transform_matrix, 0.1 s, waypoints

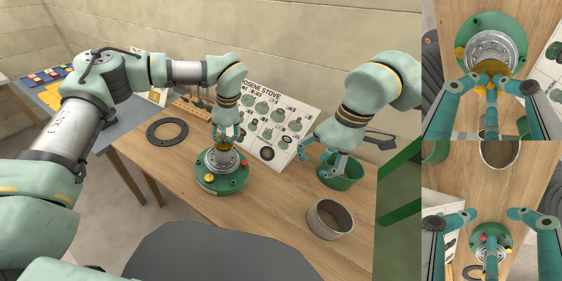R 440 -219 260, 0 0 -100, -69 72 0, 52, tips 0 -34 147, 29 17 146, -30 17 146. L 525 53 212, 0 0 -100, 98 21 0, 8, tips 0 10 146, 11 -7 146, -12 -7 146. Base. Camera 106 15 638, 68 14 -72, 20 -98 0
right matrix: -0.722 -0.692 -0.001 0.440 -0.692 0.722 0.003 -0.219 -0.001 0.003 -1.000 0.260; gripper: 0.052; thumb: 0.000 -0.034 0.147; index: 0.029 0.017 0.146; middle: -0.030 0.017 0.146
left matrix: -0.215 0.977 -0.002 0.525 0.977 0.215 0.002 0.053 0.003 -0.001 -1.000 0.212; gripper: 0.008; thumb: 0.000 0.010 0.146; index: 0.011 -0.007 0.146; middle: -0.012 -0.007 0.146
base: 0.000 0.000 0.000

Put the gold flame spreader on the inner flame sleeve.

right matrix: -0.715 -0.699 0.001 0.441 -0.699 0.715 -0.004 -0.218 0.002 -0.004 -1.000 0.260; middle: -0.030 0.018 0.146
left matrix: -0.214 0.977 -0.006 0.525 0.977 0.214 -0.004 0.053 -0.003 -0.007 -1.000 0.207; gripper: 0.000; thumb: 0.000 -0.001 0.140; index: -0.004 0.003 0.136; middle: 0.004 0.002 0.136
base: 0.000 -0.001 0.001
